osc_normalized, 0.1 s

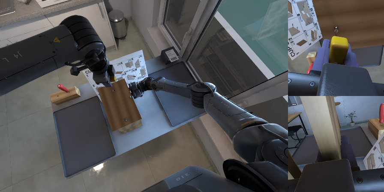R 505 12 221, 0 100 0, 100 0 0, 20. L 505 28 444, 0 0 -100, -94 34 0, 26. Base. Camera 209 -21 964, 30 -13 -94, -40 -92 0

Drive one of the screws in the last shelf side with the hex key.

[0.000, 0.000, 0.000, 0.000, 0.000, 0.000, 1.00, -0.002, 0.002, 0.003, -0.007, 0.001, 0.327, 1.00, 0.000, 0.000, 0.000]
